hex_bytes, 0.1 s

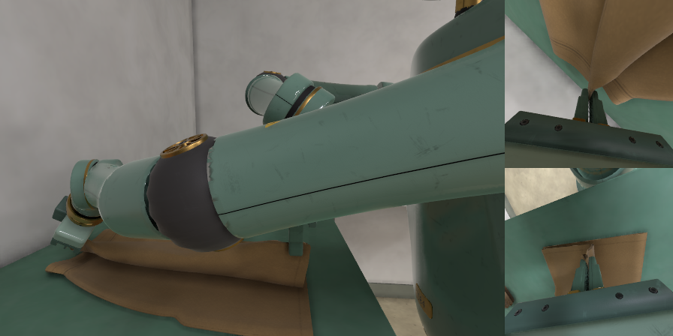R 66 173 417, 4 96 29, -12 29 -95, 4. L -360 208 539, -59 63 51, -10 57 -81, 4. Base. Camera 259, 0 12 99, 100 1 0

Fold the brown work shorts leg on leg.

80085B82F813803802FFF80681F8068098127F5FFF800800800
